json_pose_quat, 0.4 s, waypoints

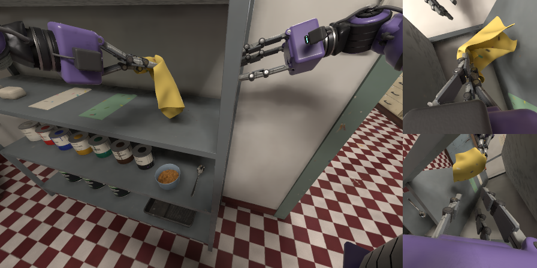R 539 -357 1116, 60 73 -34, 66 -20 72, 40. L 636 -113 1131, 28 -91 -29, -8 28 -96, 0. Camera 214 -42 1231, 68 -38 -62, -48 -87 0
{"right": {"position": [0.539, -0.357, 1.116], "rotation": [0.001, -0.521, -0.632, -0.574], "gripper": 0.040}, "left": {"position": [0.636, -0.113, 1.131], "rotation": [0.090, -0.118, 0.795, -0.588], "gripper": 0.000}}

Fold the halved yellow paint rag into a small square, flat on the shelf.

{"right": {"rotation": [0.002, -0.521, -0.632, -0.573]}, "left": {"position": [0.636, -0.114, 1.130], "rotation": [0.091, -0.117, 0.795, -0.588]}}
